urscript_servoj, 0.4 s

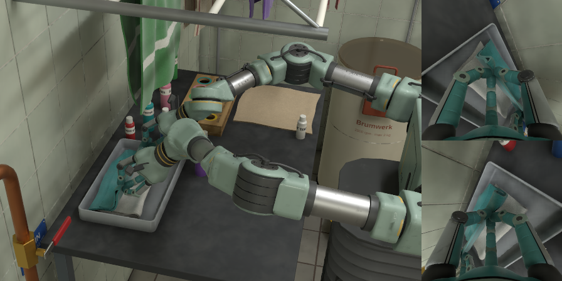R joints 98 19 -105 70 -136 66 47, 761 -120 82, 68 0 -73, -73 1 -68, 0, tips 0 -9 143, 0 4 140, -9 3 144. L joints 100 9 -111 64 -130 63 51, 762 54 81, 68 0 -73, 73 0 68, 1, tips 0 12 144, 6 -4 142, -4 -4 142. Torso joints 173. Base. Camera 314 1123 1027, 18 -80 -57, -97 -23 3
servoj([1.7044, 0.3314, -1.8351, 1.2237, -2.3668, 1.1504, 0.8244]) # right
rq_move(255) # right
set_thumb([0.000, -0.009, 0.143]) # right
set_index([0.000, 0.004, 0.140]) # right
set_middle([-0.009, 0.003, 0.144]) # right
servoj([1.7476, 0.1640, -1.9446, 1.1171, -2.2617, 1.1024, 0.8913]) # left
rq_move(254) # left
set_thumb([0.000, 0.012, 0.144]) # left
set_index([0.006, -0.004, 0.142]) # left
set_middle([-0.004, -0.004, 0.142]) # left
set_torso([0.173])
set_base([0.000, 0.000, 0.0000])

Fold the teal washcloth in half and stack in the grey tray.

servoj([1.6949, 0.3026, -1.8281, 1.1378, -2.1818, 1.2339, 0.6392]) # right
rq_move(211) # right
set_thumb([0.000, 0.013, 0.128]) # right
set_index([-0.020, -0.011, 0.120]) # right
set_middle([0.021, -0.012, 0.118]) # right
servoj([1.7271, 0.1346, -1.9261, 1.0221, -2.0772, 1.1940, 0.6820]) # left
rq_move(213) # left
set_thumb([0.000, -0.012, 0.128]) # left
set_index([-0.021, 0.012, 0.119]) # left
set_middle([0.020, 0.012, 0.119]) # left
set_base([0.000, 0.000, 0.0001])
